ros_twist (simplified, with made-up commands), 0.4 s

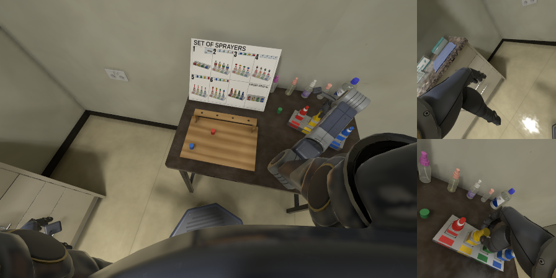R 438 -617 122, 3 -2 -100, 66 -75 3, 12, tips 14 32 123, 24 60 125, 6 60 124, -10 43 56, -22 42 51. L 179 430 164, 0 0 -100, -77 -64 0, 96, tips 15 12 123, 21 -106 124, 4 -106 125, -13 -107 122, -28 -104 102. Base. Camera 94 -14 743, 46 -10 -88, -21 -98 0

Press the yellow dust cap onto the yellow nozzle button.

right_twist: {linear: {x: -0.002, y: 0.002, z: 0.000}, angular: {x: 0.00, y: 0.00, z: 0.00}}
right_gripper: {position: 0.017}
right_thumb: {thumb_x: -0.010, thumb_y: -0.073, thumb_z: 0.026}
right_index: {index_x: 0.007, index_y: 0.044, index_z: 0.013}
right_middle: {middle_x: 0.000, middle_y: 0.036, middle_z: 0.012}
right_ring: {ring_x: 0.000, ring_y: 0.000, ring_z: 0.000}
right_little: {little_x: 0.000, little_y: 0.000, little_z: 0.000}
left_twist: {linear: {x: 0.000, y: 0.000, z: 0.000}, angular: {x: 0.00, y: 0.00, z: 0.00}}
left_gripper: {position: 0.096}
left_thumb: {thumb_x: 0.000, thumb_y: 0.000, thumb_z: 0.000}
left_index: {index_x: 0.000, index_y: 0.000, index_z: 0.000}
left_middle: {middle_x: 0.000, middle_y: 0.000, middle_z: 0.000}
left_ring: {ring_x: 0.000, ring_y: 0.000, ring_z: 0.000}
left_little: {little_x: 0.000, little_y: 0.000, little_z: 0.000}
cmd_vel: {linear: {x: 0.000, y: 0.000}, angular: {z: 0.000}}
